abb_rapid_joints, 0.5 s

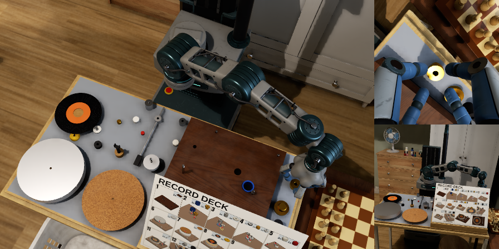R joints -15 -58 61 43 0 76 68, 380 551 843, 0 0 -100, 100 8 0, 48, tips 0 -33 158, 33 0 157, 0 33 157, -33 0 157. Torso joints 530. Base. Camera 907 370 2053, -41 -18 -89, -42 91 1
MoveAbsJ [-14.7,-58.0,60.8,43.1,0.1,76.1,68.2], vmax, fine, tool0;
g_MoveTo 47.5;
Set_thumb [0.0,-33.4,157.5];
Set_index [32.9,0.0,157.2];
Set_middle [0.0,33.1,157.2];
Set_ring [-33.0,0.0,157.5];
Set_torso [529.9];
Set_base [0.0,0.0,0.0];

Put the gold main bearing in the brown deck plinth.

MoveAbsJ [-14.2,-58.6,63.7,44.4,0.1,71.8,68.4], vmax, fine, tool0;
g_MoveTo 47.7;
Set_thumb [0.0,-32.8,157.0];
Set_index [32.8,0.0,157.0];
Set_middle [0.0,32.8,157.3];
Set_ring [-32.9,0.0,157.5];
